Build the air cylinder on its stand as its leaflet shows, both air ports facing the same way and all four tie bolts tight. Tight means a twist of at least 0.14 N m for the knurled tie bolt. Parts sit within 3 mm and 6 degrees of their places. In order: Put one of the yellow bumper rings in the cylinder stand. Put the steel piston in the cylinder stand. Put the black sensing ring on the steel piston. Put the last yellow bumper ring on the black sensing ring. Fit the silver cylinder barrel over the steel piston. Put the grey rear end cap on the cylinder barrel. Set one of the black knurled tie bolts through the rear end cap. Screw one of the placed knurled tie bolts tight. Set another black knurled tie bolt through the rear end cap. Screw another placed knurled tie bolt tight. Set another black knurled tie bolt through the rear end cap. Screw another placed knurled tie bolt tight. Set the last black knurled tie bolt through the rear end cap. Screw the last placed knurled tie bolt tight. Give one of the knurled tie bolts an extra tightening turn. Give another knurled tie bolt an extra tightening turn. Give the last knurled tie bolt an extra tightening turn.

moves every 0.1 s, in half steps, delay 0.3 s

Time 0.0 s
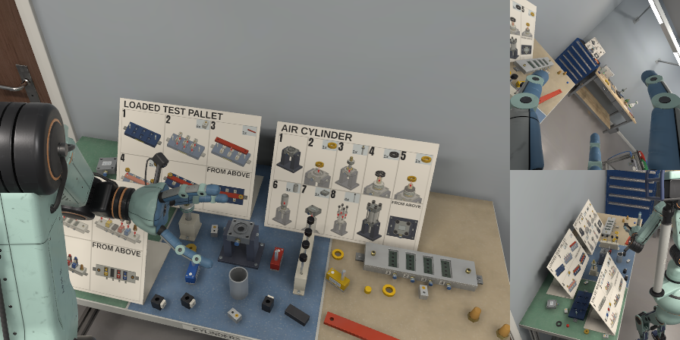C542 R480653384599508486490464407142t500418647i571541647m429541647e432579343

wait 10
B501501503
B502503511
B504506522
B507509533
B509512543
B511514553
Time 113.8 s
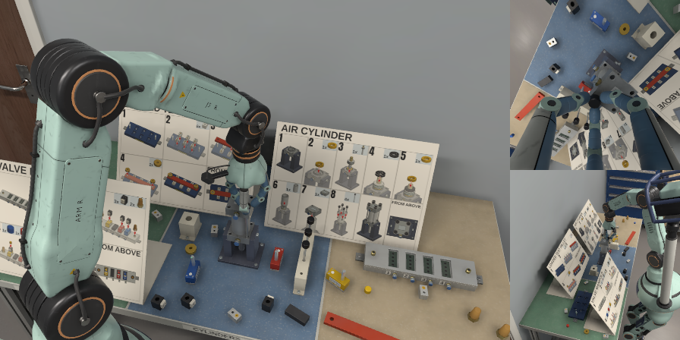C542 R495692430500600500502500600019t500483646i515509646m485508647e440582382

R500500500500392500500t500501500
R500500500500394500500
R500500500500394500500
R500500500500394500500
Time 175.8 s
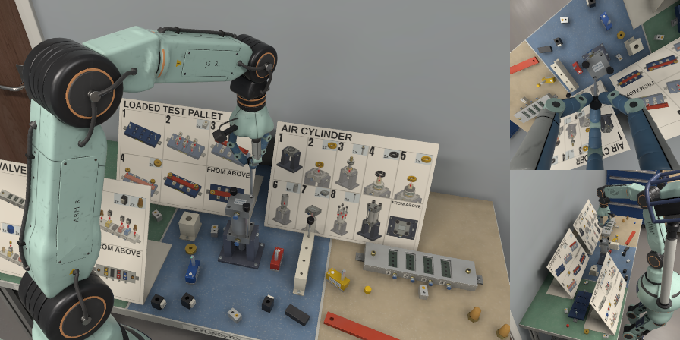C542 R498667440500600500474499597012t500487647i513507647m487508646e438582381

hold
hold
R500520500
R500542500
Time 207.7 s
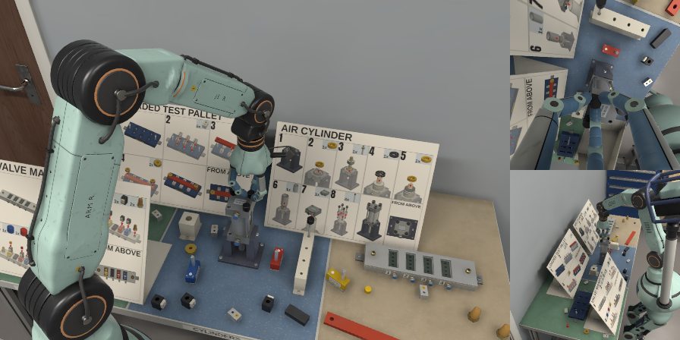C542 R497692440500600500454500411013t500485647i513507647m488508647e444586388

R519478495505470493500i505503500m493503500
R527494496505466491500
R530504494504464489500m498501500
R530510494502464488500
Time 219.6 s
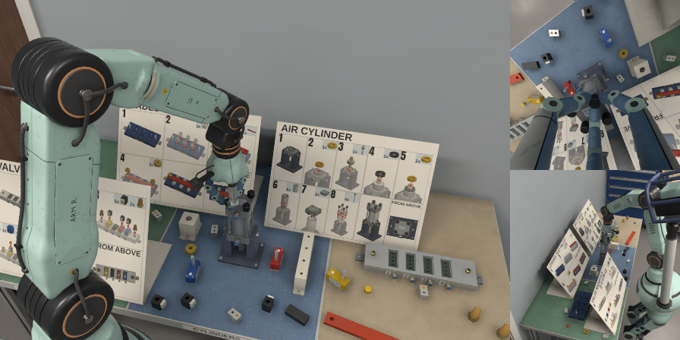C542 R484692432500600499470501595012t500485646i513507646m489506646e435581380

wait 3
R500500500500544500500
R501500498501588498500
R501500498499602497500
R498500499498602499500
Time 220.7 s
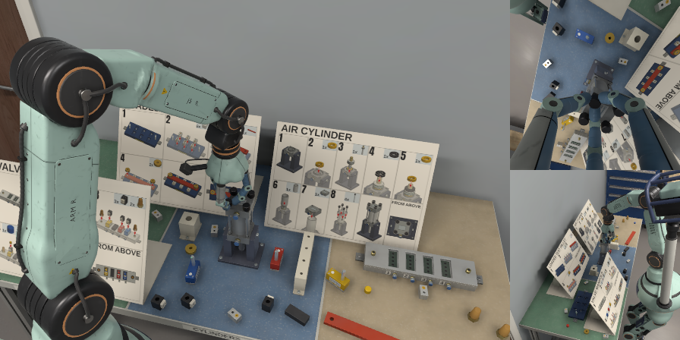C542 R484692432500600499540501592013t500485646i513507646m488506646e435581380

R500500500500604500500
R499500502500604500500
R499500502500604500500
R500500500500604500500
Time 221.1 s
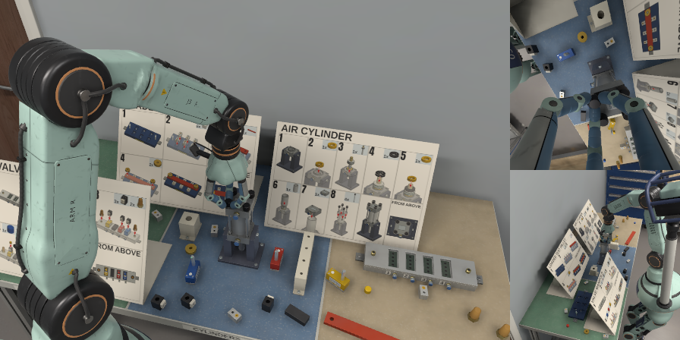C542 R484692432500600500593500537013t500485646i513507646m488506646e434581380

R502500501500604500500
R501500503499602497500
R501500503499604497500
R502500501500602500500
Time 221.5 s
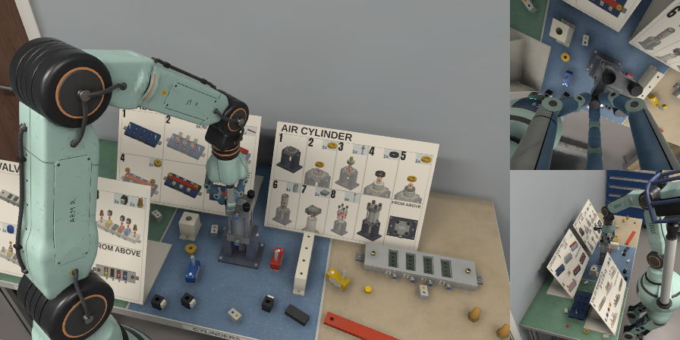C542 R484692432500600500591501459012t500485646i512507646m488506646e435581380

R502500501500604500500
R502500501501604498500
R502500501499602497500i489491493
R502500501498596499500t500508496i492493495m508495496
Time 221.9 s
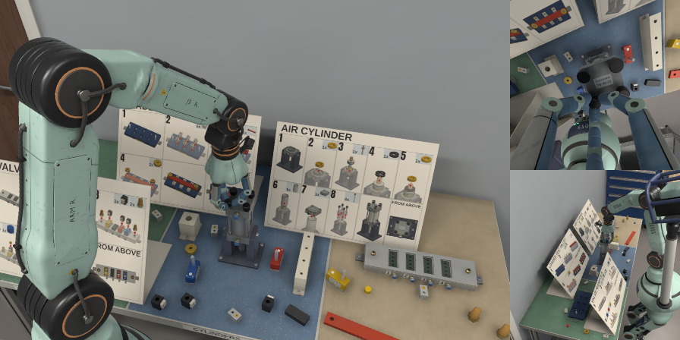C542 R484692432500600500536500407013t500485645i512508646m487506646e435581380

R502500501500556500500t500503499i497498499m503498499
R502500501500508500500t500499500i501501500m499500500
R502500501500454500500t500497500i502501500m498501500
R502500501500412500500
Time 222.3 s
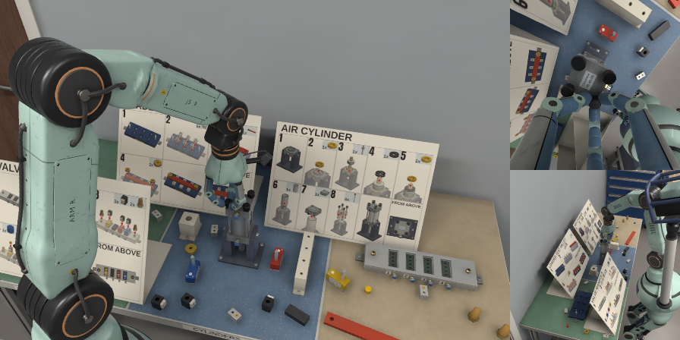C542 R484692432500600500461500408013t500485645i512508646m487506646e435581380

R500500500500394500500
R500500500502392501500t500501500
R501500498502394501500t500501500
R501500498500394500500
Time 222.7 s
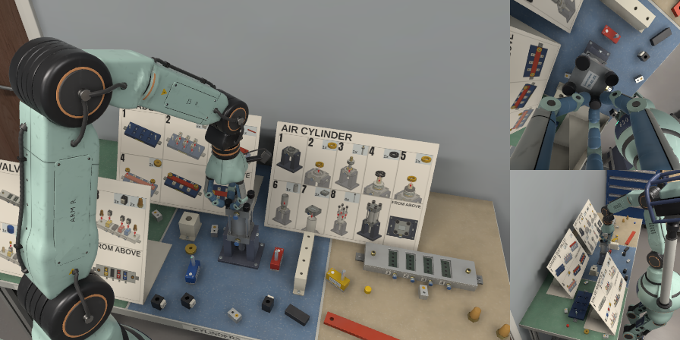C542 R484692432500600500487500401018t500483646i514509646m485507647e435581380

R500500500500394500500
R500500500499392502500
R500500500499394502500
R500500500502394501500
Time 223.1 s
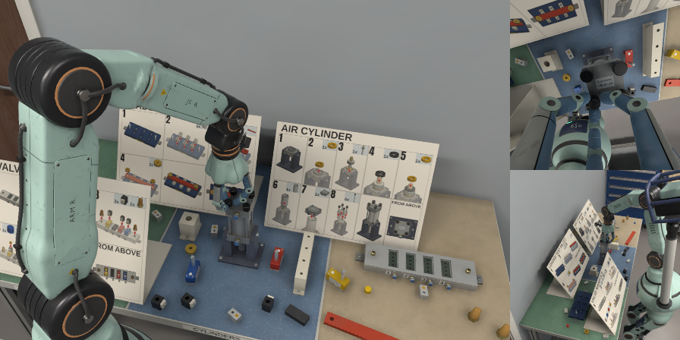C542 R484692432500600500563500422018t500483646i514509646m485508647e434580380

R500500500502394501500
R500500500500394500500
R502500501500394500500
R500500500499392502500
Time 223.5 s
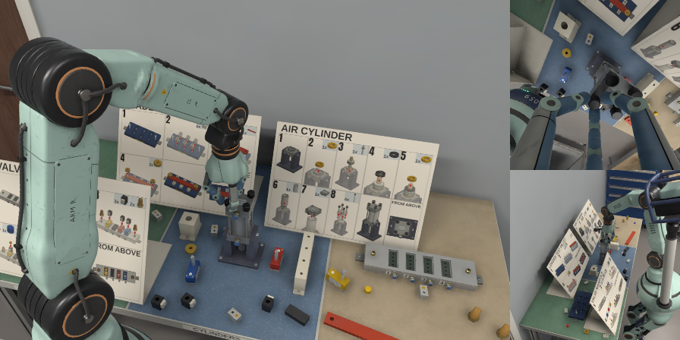C542 R484692432500600500600500492018t500483646i514509646m485508646e434581380

R500500500499392502500
R500500500500394500500
R500500500500394500500
R500500500500394500500
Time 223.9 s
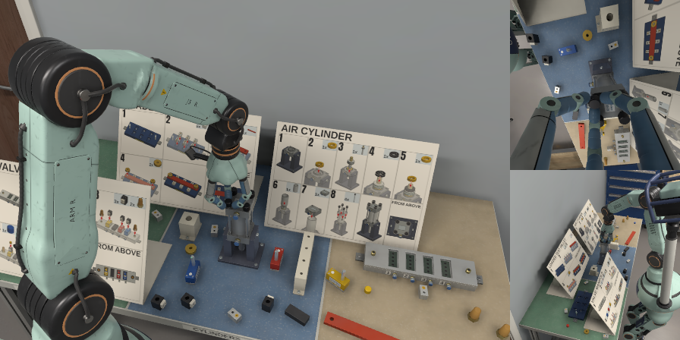C542 R484692432500600500574500567018t500483646i514509646m485508646e434581380

R500500500502392501500
R500500500501392503500
R500500500500394500500
R500500500500394500500
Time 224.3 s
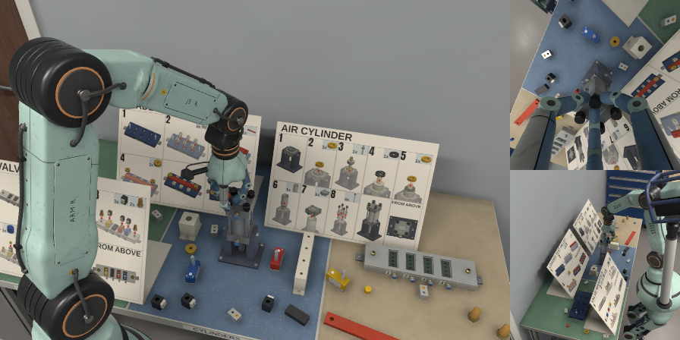C542 R484692432500600500503500600018t500483646i515509646m485508646e434581380

R500500500500394500500
R500500500500394500500
R500500500500394500500
R500500500500392500500
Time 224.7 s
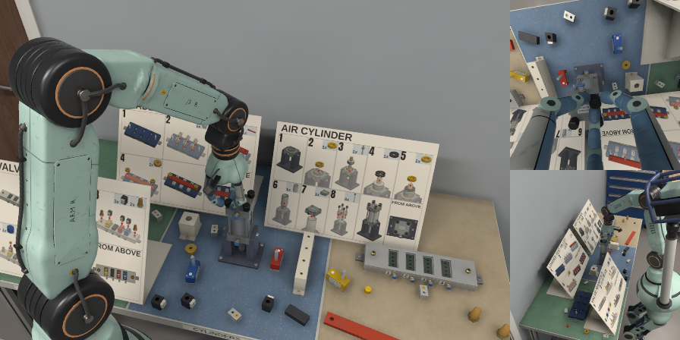C542 R484692432500600500429500571018t500483646i515509646m485508646e434581380

R500500500500392500500
R500500500500400500500t500503501i497498501m505498500
R500500500500436500500
R500500500500474500500t500503501i496497500m501501500
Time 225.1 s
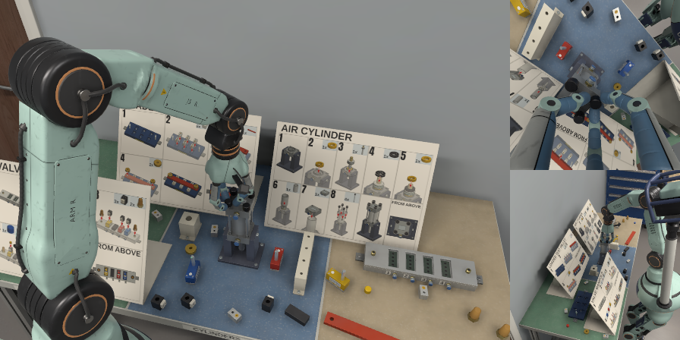C542 R484692432500600500400500497018t500483646i515509646m485508646e434581380

R500500500500492500500t500501499i497498498m504499498
Rt500505497i492495495m509496495
Rt500507496i490493494m512494494
hold
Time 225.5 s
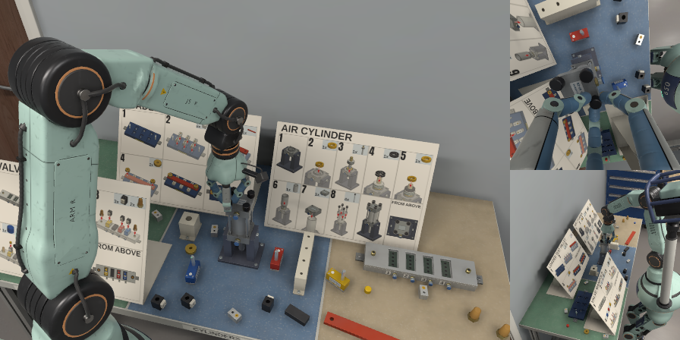C542 R484692432500600500414500450015t500485647i514509648m486507647e434581380

R500500500500508500500i491494495m511495495
R500500500500546500500
R500500500500586500500
R501500498500604500500t500507497i489495495
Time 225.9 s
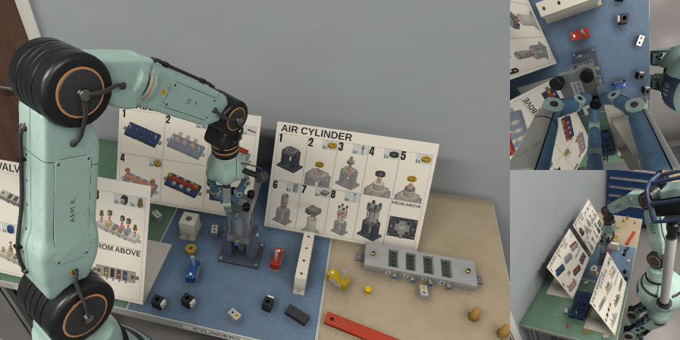C542 R484692432500600500414500450013t500486646i513508647m487506646e434581380

R501500498500606500500t500508496i487495493m512494493
R500500500500606500500t500509496i486494493m513493493
R500500500500608500500t500510495i486493492m514492492
R500500500498608499500
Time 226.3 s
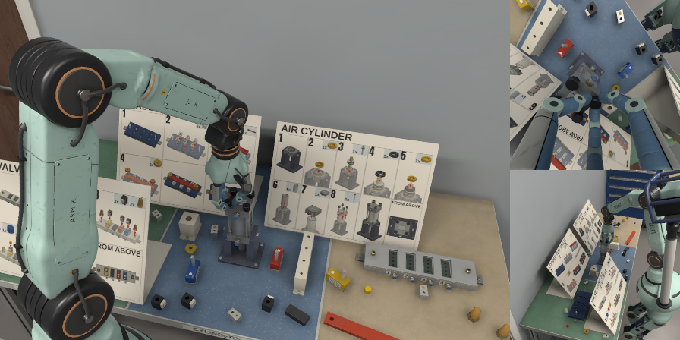C542 R484692432500600500401500511013t500486646i513507647m487507647e434581380

R500500500498608499500i485494492
R500500500500608500500
R500500500500608500500
R500500500500608500500
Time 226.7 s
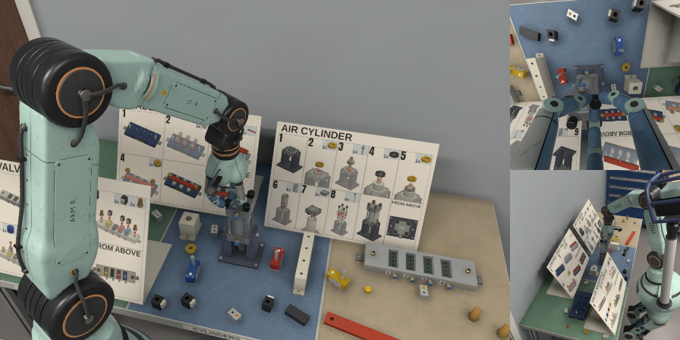C542 R484692432500600500440500580012t500486646i513507646m488506646e435581380

R499500502498608499500
R500500500498606499500
R500500500501606498500
R500500500501608498500
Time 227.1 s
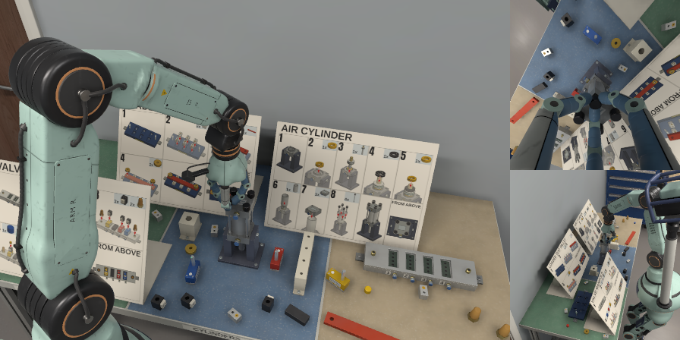C542 R484692432500600500518500598012t500486646i513507646m488506646e435581380

R502498501500608500500
R502500501500608500500
R502500501500608500500
R502498501500608500500
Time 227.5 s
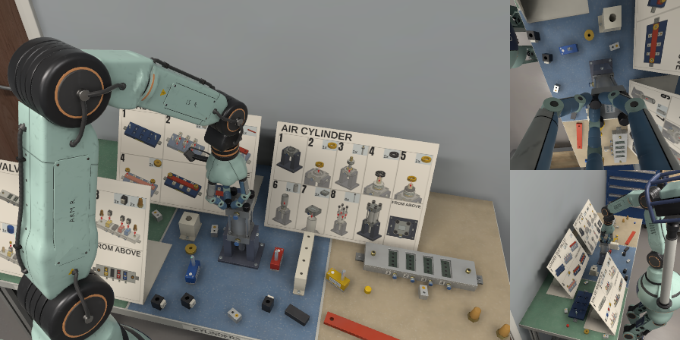C542 R484692432500600500584500554012t500486646i513507646m488506646e434580380

R502500501498608499500
R502500501498606499500
R502500501501608498500
R502500501501608498500
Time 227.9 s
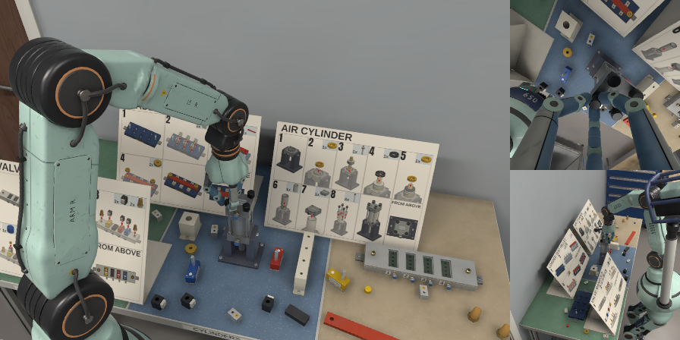C542 R484692432500600500597500475012t500486646i513507646m487506646e435581380

R502498501498608499500
R502500501498606499500
R502500501501608498500
R501498498501608498500
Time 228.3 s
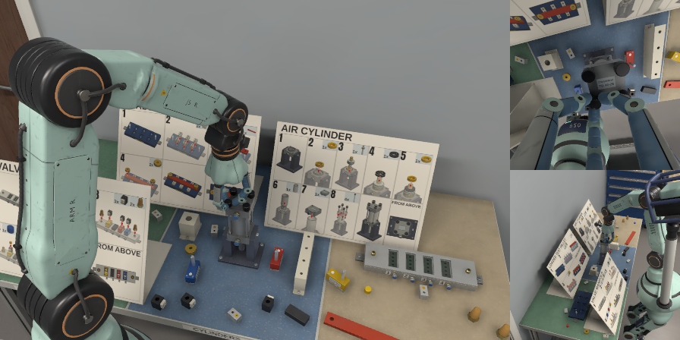C542 R484692432500600500548500412012t500486646i513507646m487506646e435581380

R501500498500600500500t500507497i489496495m510494495
R500500500498558499500t500503499i496499499m504498499
R500498500498508499500t500499500i501501500m499501500
R500500500500454500500t500497500i502501500m498501500
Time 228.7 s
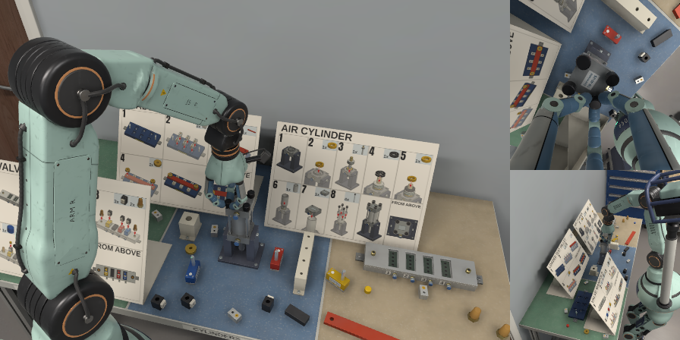C542 R484692432500600500470500405012t500486646i512507646m487506646e434581380

R501500498502414501500
R501500498499398502500
R500500500500392500500t500501500
R499500502502394501500t500501500
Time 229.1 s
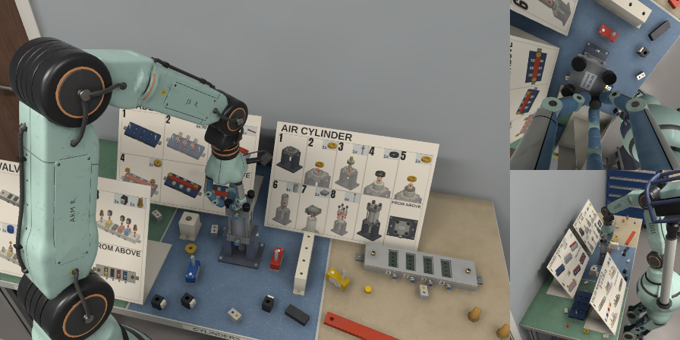C542 R484692432500600500477500403017t500484646i514509647m485507647e434581380

R500500500502394501500
R500500500500392500500
R500500500500392500500
R500500500499394502500
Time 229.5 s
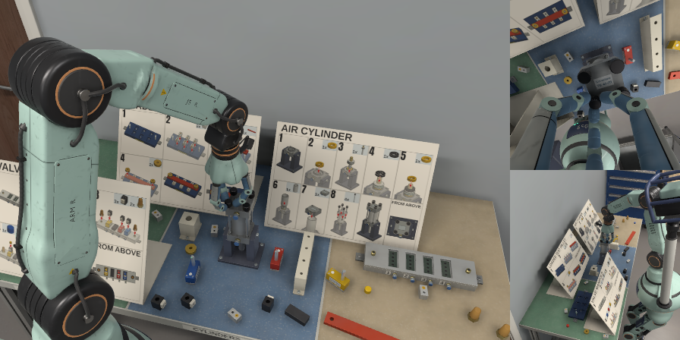C542 R484692432500600500554500416018t500484646i515509647m484507647e434581380

R500500500499394502500
R502500501500396500500
R500500500502394501500
R500500500501392503500
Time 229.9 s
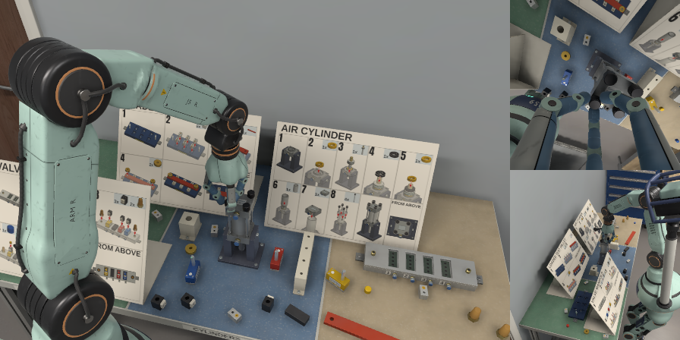C542 R484692432500600500598500483018t500484646i515509647m485507647e434581380

R501500498500392500500
R500500500500394500500
R500500500500394500500
R500500500500394500500
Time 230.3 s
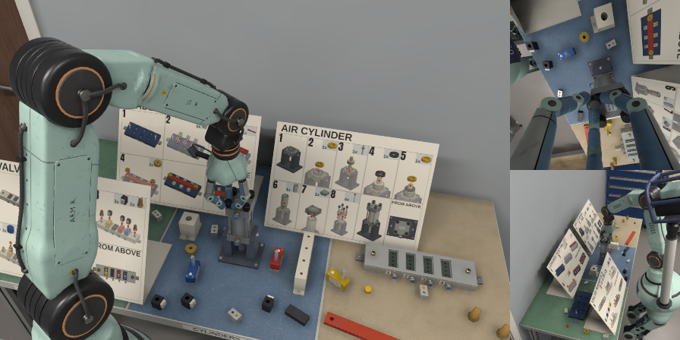C542 R484692432500600500581500559018t500483646i515509647m485507647e435581380

R500500500500394500500
R500500500499394502500
R500500500499394502500
R500500500500394500500
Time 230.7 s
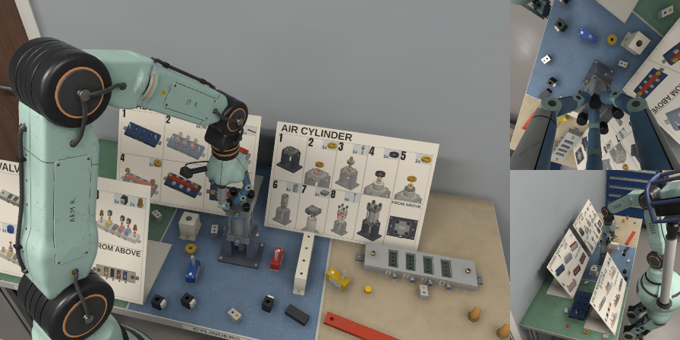C542 R484692432500600500513500599018t500483646i515509647m485507647e434581380

R500500500502392501500
R500500500502394501500
R500500500500394500500
R500500500500392500500
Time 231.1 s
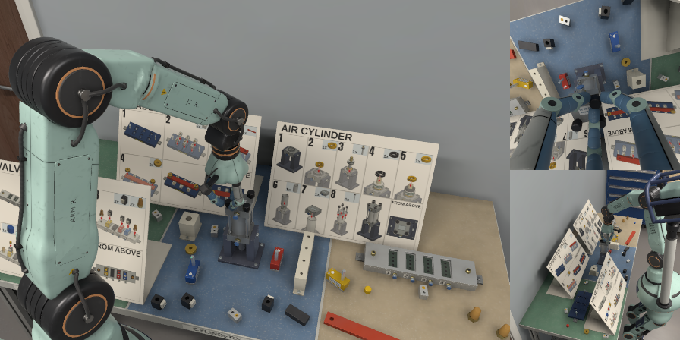C542 R484692432500600500436500577018t500484646i515509647m485507647e434581380

R500500500500394500500m499501500
R500500500500396500500t500499500i501500500
R500500500500400500500t500504500i496497500m506498500
R500500500500436500500m506498500
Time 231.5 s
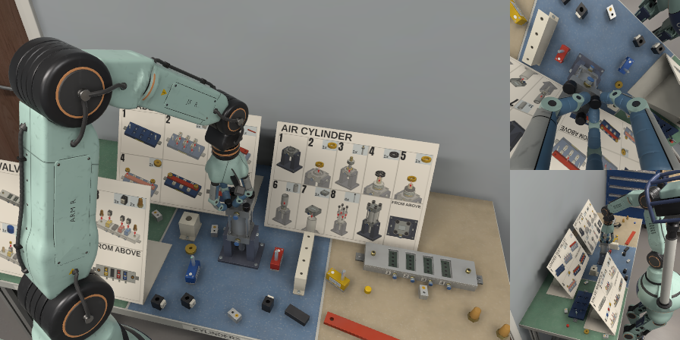C542 R484692432500600500400500508018t500484646i515509647m485507647e435581380

R500500500500472500500i495497500
Rt500502499i496498498m505498497
Rt500506497i491495495m510495494
Rt500510494i487492491m515493490
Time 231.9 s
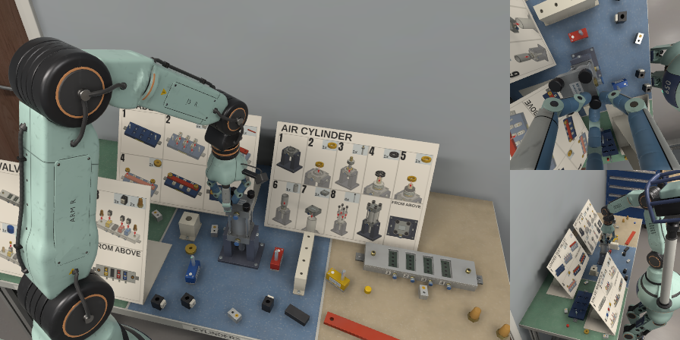C542 R484692432500600500413500451015t500485647i514508648m486507648e434581380

Ri487491491m516493491
R500500500500508500500m515493492
R500500500500546500500
R500498500500586500500
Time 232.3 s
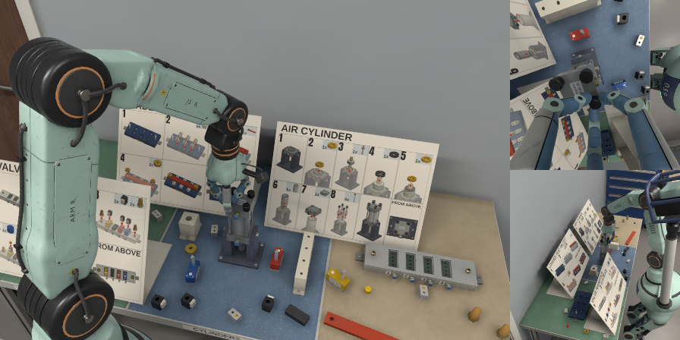C542 R484692432500600500414500449013t500486646i512507647m487506647e434581380

R500498500500602500500i487493492m514492492
R500500500500606500500
R500500500500608500500
R500498500498608499500i485495492m512491492
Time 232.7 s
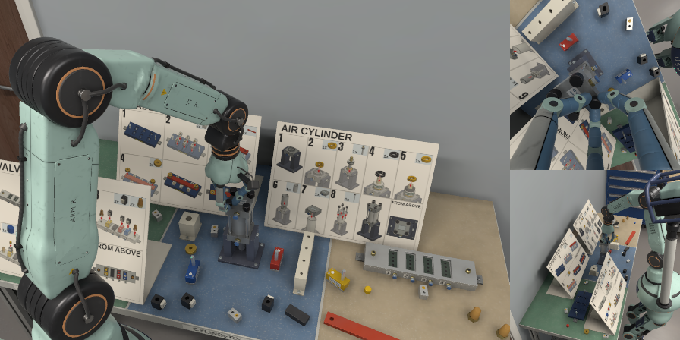C542 R484692432500600500400500490013t500486646i513506646m488507647e435581380

R500498500498608499500
R500500500500606500500
R500498500500608500500
R500498500498608499500
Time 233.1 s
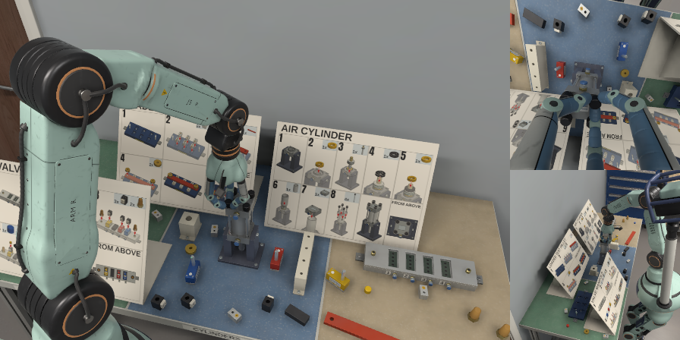C542 R484692432500600500425500567013t500486646i513506646m488507646e435581380

R500500500498608499500
R500498500501608498500
R500498500501608498500
R500500500500608500500
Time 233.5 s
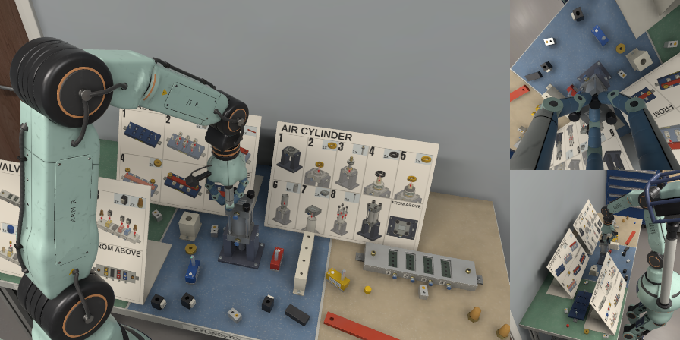C542 R484692432500600500497500600013t500486646i513506646m488507646e435581380

R500498500500606500500
R500498500500608500500
R500498500500608500500
R500498500498608499500
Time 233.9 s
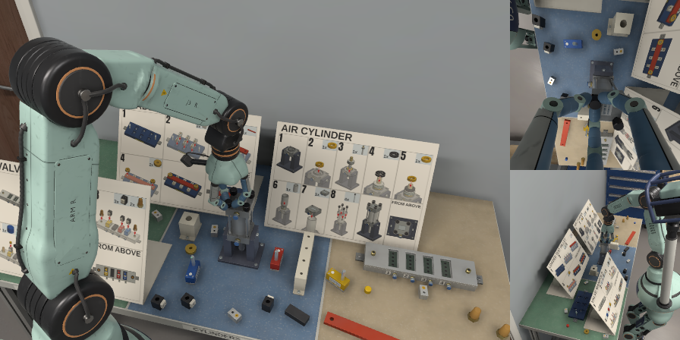C542 R484692432500600500571500570013t500486646i513506646m487507646e435581380

R500500500498608499500i486495493m512490493
R500498500501608498500
R500498500501608498500
R500500500500608500500
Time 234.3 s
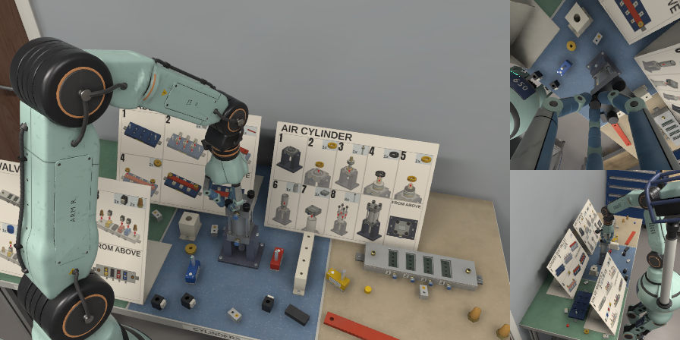C542 R484692432500600500600500496013t500486646i513506646m487507646e435581380

R500500500500608500500
R500498500498606499500
R500498500498606499500
R500500500501608498500
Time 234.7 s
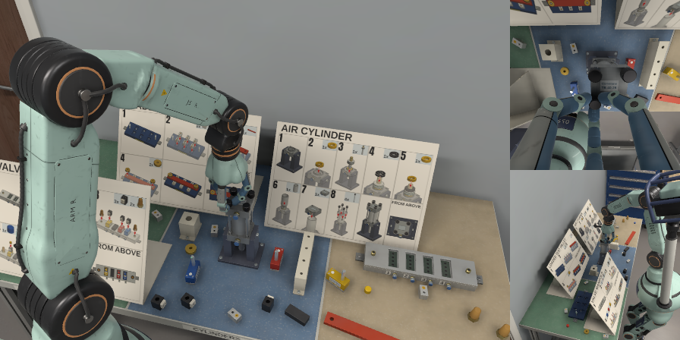C542 R484692432500600500565500424013t500486646i512507646m487506647e435581380

R500500500501608498500
R500498500500600500500t500507497i490495495m510494494
R500498500500558500500t500503499i497498498m504498498
R500500500500508500500t500499500i501500500m499501500
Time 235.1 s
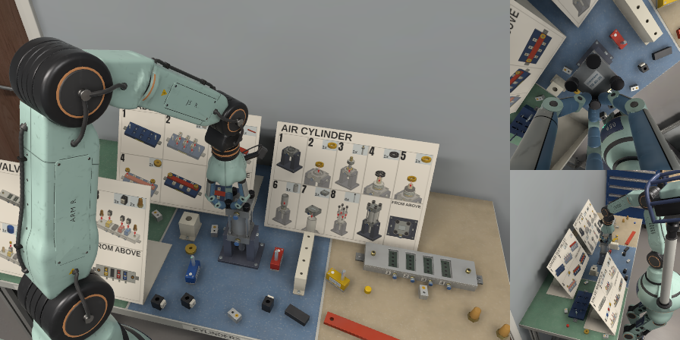C542 R484692432500600500489500401013t500486646i512507646m486506647e435581380

R500500500500454500500t500498500i502501500m498501500
R500500500500412500500
R500500500500394500500
R500500500500394500500
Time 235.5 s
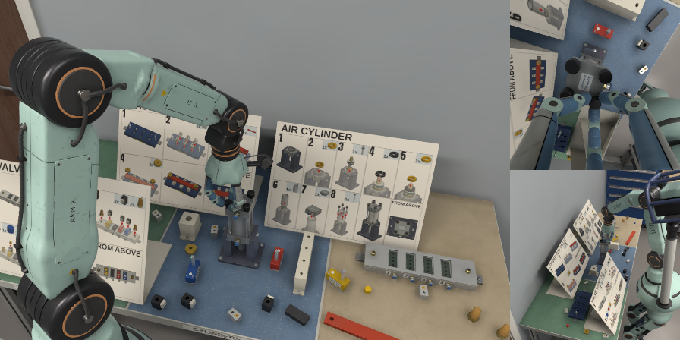C542 R484692432500600500461500408016t500484646i514508646m485507647e435581380

R500500500500394500500
R500500500500394500500
R500500500499394502500
R500500500499394502500
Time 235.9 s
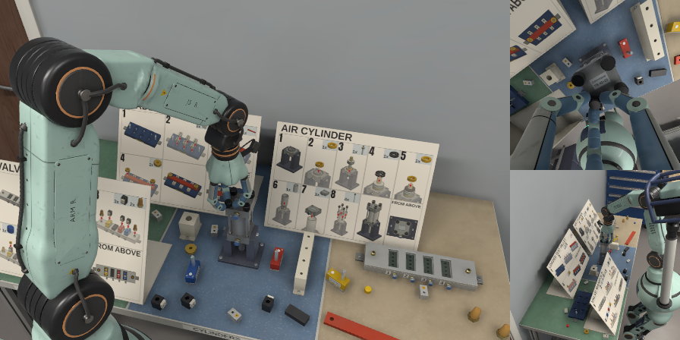C542 R484692432500600500537500407018t500483646i514509646m484507647e435581380

R500500500502394501500
R500500500502392501500
R501500498500394500500
R500500500499394502500m499501500
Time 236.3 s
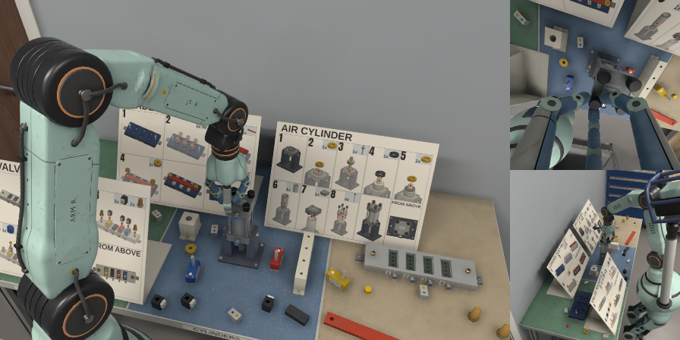C542 R484692432500600500593500463018t500483646i514509646m484507647e435581380

R500500500499392502500
R500500500500392500500
R500500500500394500500
R500500500500394500500
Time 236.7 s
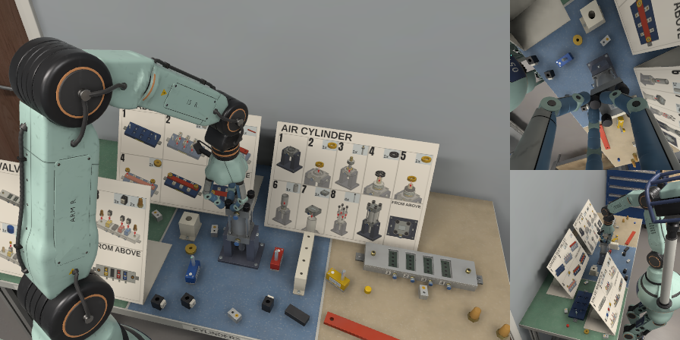C542 R484692432500600500591500542018t500483646i514509646m484507647e435581380

R500500500501394503500
R500500500501394503500
R500500500500394500500
R500500500500394500500
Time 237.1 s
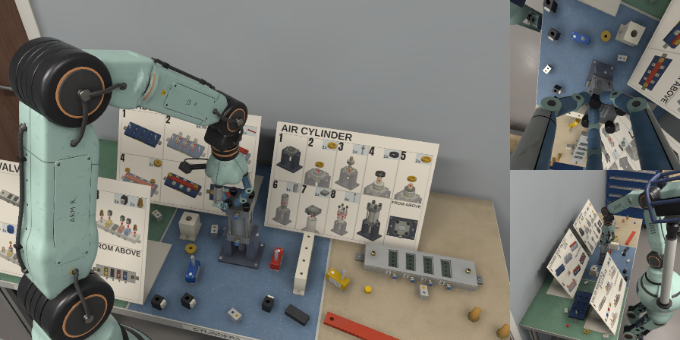C542 R484692432500600500532500595019t500483646i515509646m483508647e434581380

R500500500500392500500
R500500500500392500500
R500500500500394500500
R500500500500396500500
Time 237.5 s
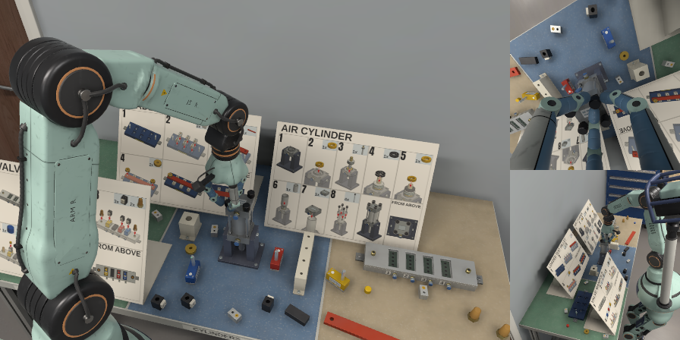C542 R484692432500600500454500589019t500483646i515509646m483508647e435581380

R500500500500394500500t500499500i501500500m500501500
R500500500502394501500
R500500500501392503500
R500500500500400500500t500504501i496498501m505498500
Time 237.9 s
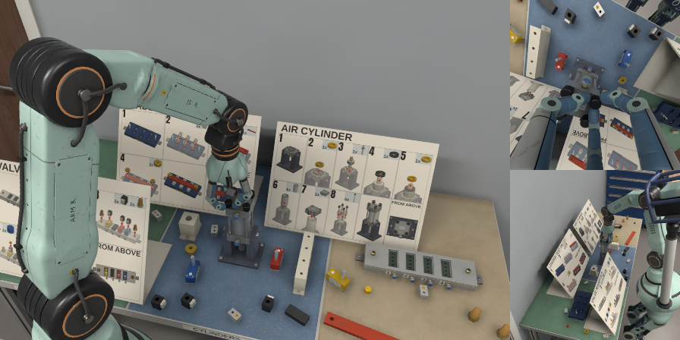C542 R484692432500600500404500528019t500483646i515509646m483508647e435581380

R500500500500436500500
R500500500500474500500t500504500i496498500m505498499
R500500500t500502499m503499499
Rt500506497i493495496m508496496
